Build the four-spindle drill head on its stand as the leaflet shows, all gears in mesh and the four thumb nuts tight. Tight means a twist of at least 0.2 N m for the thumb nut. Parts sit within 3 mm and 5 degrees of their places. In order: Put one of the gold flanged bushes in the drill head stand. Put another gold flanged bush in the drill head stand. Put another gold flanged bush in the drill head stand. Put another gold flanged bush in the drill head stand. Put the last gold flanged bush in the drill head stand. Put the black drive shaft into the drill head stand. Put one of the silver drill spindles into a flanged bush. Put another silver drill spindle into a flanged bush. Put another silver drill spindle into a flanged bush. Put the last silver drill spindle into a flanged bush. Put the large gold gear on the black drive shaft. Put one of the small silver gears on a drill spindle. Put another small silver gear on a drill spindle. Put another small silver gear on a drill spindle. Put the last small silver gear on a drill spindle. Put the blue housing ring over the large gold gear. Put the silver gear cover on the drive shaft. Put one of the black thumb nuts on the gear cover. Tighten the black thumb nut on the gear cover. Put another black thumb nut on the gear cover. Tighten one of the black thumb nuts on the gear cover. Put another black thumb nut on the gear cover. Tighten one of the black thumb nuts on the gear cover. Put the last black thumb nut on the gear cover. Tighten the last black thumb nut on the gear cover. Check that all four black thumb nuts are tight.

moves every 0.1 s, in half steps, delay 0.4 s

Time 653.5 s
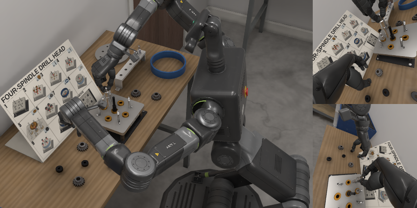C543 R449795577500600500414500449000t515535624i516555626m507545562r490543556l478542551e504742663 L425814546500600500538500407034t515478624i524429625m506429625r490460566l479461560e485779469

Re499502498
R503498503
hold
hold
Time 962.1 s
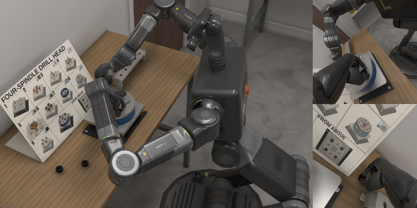C543 R439843638499600500408499539000t515537622i516558624m506545563r490543556l478541551e506772692 L462817571500600500456500410000t517459623i516432625m506455562r490457556l478458551e473791482

Li500506498
L503498503500502500500t499489496
hold
hold
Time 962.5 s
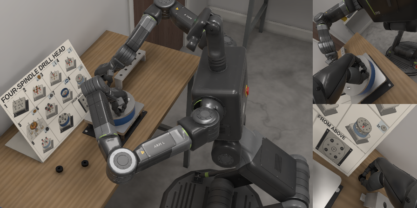C543 R439843638499600500408499539000t515537622i516558624m506545563r490543556l478541551e506772692 L462817571500600500442500419000t516456623i516434624m506455562r490457556l478458551e471792485

Lt499495498i500502500e493536514
Lt500501500i500499500e489572530
Lt500502500i500498500e489574536
Lt500502500i500497500
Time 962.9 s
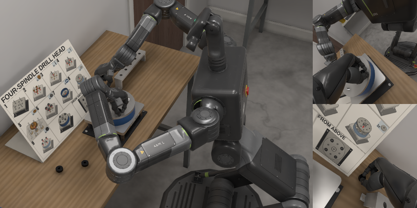C543 R439843638499600500408499539000t515537622i516558624m506545563r490543556l478541551e506772692 L462817570500600500440500420000t516455623i516435624m506455562r490457556l478458551e470792485

L500498503t499502500i500497501
Lt499503500i500497501
Lt498516500i499490501m500501504r500500503l500501503
Lt498529500i499484501m500502507r500501504
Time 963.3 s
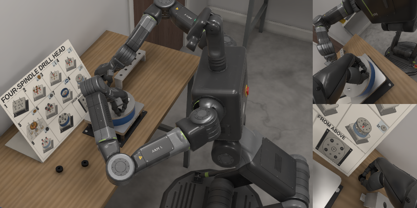C543 R439843638499600500408499539000t515537622i516558624m506545563r490543556l478541551e506772692 L462817571500600501440501420000t517457623i516434624m506455562r490457556l478458551e469803490

Lt498527500i499484500m500501508r500502507l501502506
Lt500515500i500491500m500500507
Li500498500m500500505r500500504l500500503
Lt500500501i500502500r500500502l500500502
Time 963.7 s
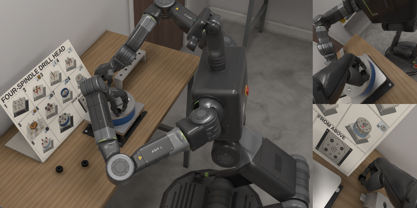C543 R439843638499600500408499539000t516537623i516558624m506545563r490543556l478541551e506772692 L462817571500600500440500420011t516467624i516427625m506456565r490458557l478459552e468804490

Li500504500r500500502l500500502
Li500504500r500501502
Lt500499500i500503500
Li500502500
